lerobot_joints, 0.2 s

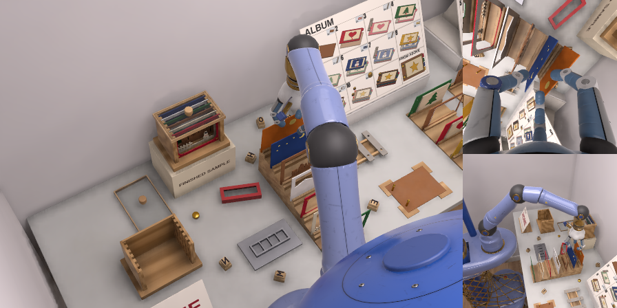R joints 25 35 -11 72 6 73 -27, 524 -280 235, 0 0 -100, 99 -14 0, 41, tips 0 -29 147, 25 14 146, -25 14 146. Torso joints 530. Base. Camera -142 461 1424, 47 -37 -80, -63 -78 0
{"j1.pos": 24.6, "j2.pos": 35.1, "j3.pos": -10.7, "j4.pos": 72.1, "j5.pos": 6.5, "j6.pos": 73.4, "j7.pos": -27.3, "grip.pos": 29, "thumb_x.pos": 0.0, "thumb_y.pos": -28.7, "thumb_z.pos": 146.5, "index_x.pos": 24.7, "index_y.pos": 14.5, "index_z.pos": 146.3, "middle_x.pos": -24.7, "middle_y.pos": 14.5, "middle_z.pos": 146.3, "t1.pos": 530.0, "forward.pos": 0.0, "left.pos": 0.0, "turn_left.pos": 0.0}

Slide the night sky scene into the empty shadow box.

{"j1.pos": 24.6, "j2.pos": 35.0, "j3.pos": -10.7, "j4.pos": 72.4, "j5.pos": 6.5, "j6.pos": 73.0, "j7.pos": -27.4, "grip.pos": 29, "thumb_x.pos": 0.0, "thumb_y.pos": -28.9, "thumb_z.pos": 146.6, "index_x.pos": 25.3, "index_y.pos": 14.1, "index_z.pos": 146.8, "middle_x.pos": -25.2, "middle_y.pos": 14.1, "middle_z.pos": 146.8, "t1.pos": 530.0, "forward.pos": 0.0, "left.pos": 0.0, "turn_left.pos": 0.0}
